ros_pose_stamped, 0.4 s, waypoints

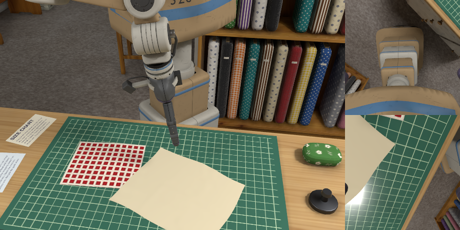R 383 -305 107, -7 23 -97, -86 47 17, 126, tips 0 -74 146, 0 74 147. L 282 -38 357, 0 0 -100, 0 -100 0, 126, tips 0 75 146, 0 -74 147. Camera 899 -666 598, -65 46 -61, 58 81 -1
right_pose: {position: {x: 0.3832, y: -0.3051, z: 0.1070}, orientation: {x: -0.499, y: 0.858, z: 0.117, w: 0.027}}
right_gripper: {position: 0.1261}
right_thumb: {thumb_x: 0.0000, thumb_y: -0.0744, thumb_z: 0.1461}
right_index: {index_x: 0.0000, index_y: 0.0737, index_z: 0.1467}
left_pose: {position: {x: 0.2816, y: -0.0380, z: 0.3572}, orientation: {x: -1.000, y: 0.001, z: 0.001, w: 0.001}}
left_gripper: {position: 0.1261}
left_thumb: {thumb_x: 0.0000, thumb_y: 0.0746, thumb_z: 0.1460}
left_index: {index_x: 0.0000, index_y: -0.0741, index_z: 0.1465}

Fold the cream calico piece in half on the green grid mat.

right_pose: {position: {x: 0.4100, y: -0.3460, z: 0.1302}, orientation: {x: -0.542, y: 0.840, z: 0.001, w: -0.001}}
right_index: {index_x: 0.0000, index_y: 0.0736, index_z: 0.1468}
left_pose: {position: {x: 0.2815, y: -0.0380, z: 0.3576}, orientation: {x: -1.000, y: 0.001, z: 0.000, w: 0.000}}
